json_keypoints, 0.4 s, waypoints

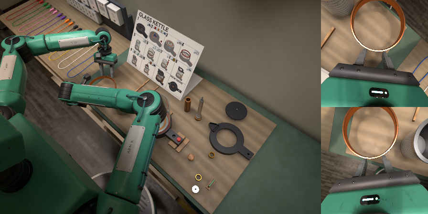R 383 303 63, 37 16 -92, 39 -92 0, 46. L 538 375 65, -37 -18 -91, -43 90 -1, 47. Base. Camera 217 -350 916, 35 37 -86, 65 -75 -6
{"right": {"points": [338.8, 284.6, 173.1, 370.5, 333.8, 63.2, 396.3, 272.9, 63.3]}, "left": {"points": [581.5, 396.5, 174.8, 523.0, 405.1, 65.1, 552.1, 344.4, 65.5]}, "base": [0.0, 0.0, 0.000]}

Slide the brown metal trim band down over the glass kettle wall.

{"right": {"points": [343.2, 284.9, 220.5, 376.5, 335.0, 111.6, 402.5, 274.7, 111.6]}, "left": {"points": [579.3, 393.8, 220.1, 519.3, 401.5, 111.2, 547.7, 341.4, 111.7]}, "base": [0.1, 0.0, 0.000]}
